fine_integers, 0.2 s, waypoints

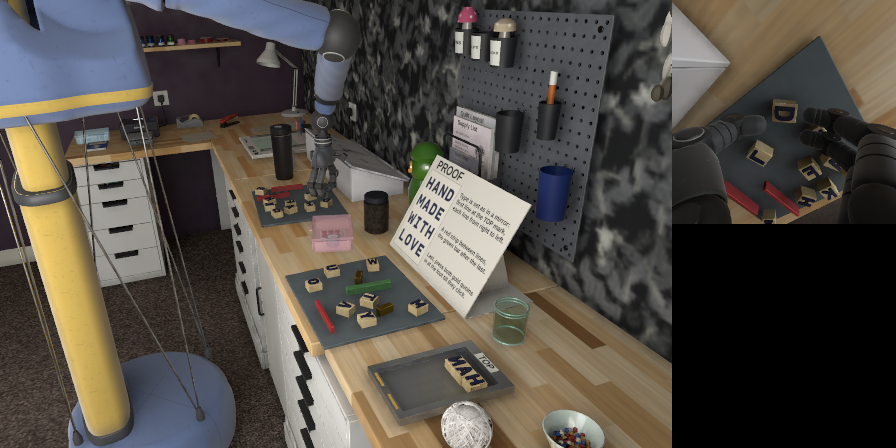R 710 -3 793, 0 0 -100, -80 -60 0, 41, tips 0 -33 159, 15 31 160, -15 31 161. Base. Camera -36 -1573 1460, 41 82 -41, 89 -46 -4
70989,-320,79339,28041,-14105,-33,4131,0,-3275,15909,1517,3122,16032,-1517,3088,16064,0,0,0

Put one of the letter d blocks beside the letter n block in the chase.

71107,-532,77912,27921,-14351,-54,4140,0,-3287,15906,1517,3133,16023,-1517,3099,16056,0,-1,3
